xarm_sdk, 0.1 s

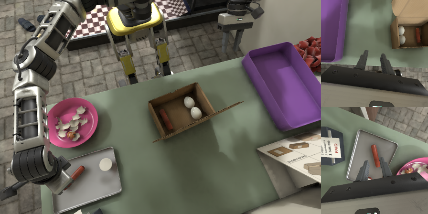R 579 -493 903, 10 -22 -97, -90 -44 0, 32. L 391 227 981, 51 -13 -85, -25 -97 0, 36. Base. Camera 674 -220 1498, -30 18 -94, 41 91 4
right.set_servo_cartesian([579.2, -493.1, 903.4, 179.9, -13.8, -63.6])
right.set_gripper_position(246)
left.set_servo_cartesian([391.1, 227.2, 980.6, -179.8, -31.9, -14.5])
left.set_gripper_position(278)
base.move(0.0, 0.0, 0.0)

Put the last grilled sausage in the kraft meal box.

right.set_servo_cartesian([579.8, -492.7, 894.0, 179.9, -14.0, -63.5])
left.set_servo_cartesian([391.2, 227.1, 980.6, -179.9, -31.9, -14.4])
base.move(-0.1, 0.0, 0.0)
